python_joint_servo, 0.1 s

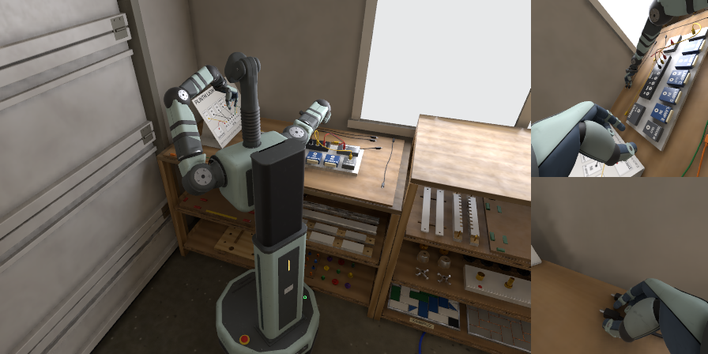R joints 111 65 -2 54 -28 -10 15, 537 -648 30, 57 41 -71, 58 -82 -1, 11, tips 12 23 104, 13 57 105, 6 37 62, -8 34 55. L joints 139 -4 70 70 34 -44 -55, 456 -167 328, 0 0 -100, -30 95 0, 13, tips 13 -21 104, 13 -57 105, 5 -37 62, -9 -34 55. Torso joints 663. Base. Camera -857 584 996, 66 -47 -58, -59 -81 -3
right.servo_j([1.934, 1.138, -0.027, 0.936, -0.481, -0.172, 0.259])
right.gripper.move(0.011)
right.move_thumb(0.012, 0.023, 0.104)
right.move_index(0.013, 0.057, 0.105)
right.move_middle(0.006, 0.037, 0.062)
right.move_ring(-0.008, 0.034, 0.055)
left.servo_j([2.423, -0.072, 1.217, 1.219, 0.601, -0.761, -0.958])
left.gripper.move(0.013)
left.move_thumb(0.013, -0.021, 0.104)
left.move_index(0.013, -0.057, 0.105)
left.move_middle(0.005, -0.037, 0.062)
left.move_ring(-0.009, -0.034, 0.055)
torso.move(0.663)
base.move(0.000, 0.000, 0.000)

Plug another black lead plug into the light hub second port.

right.servo_j([1.882, 1.133, 0.007, 0.918, -0.490, -0.162, 0.269])
right.move_ring(-0.008, 0.034, 0.056)
left.move_thumb(0.013, -0.021, 0.105)
left.move_index(0.013, -0.058, 0.105)
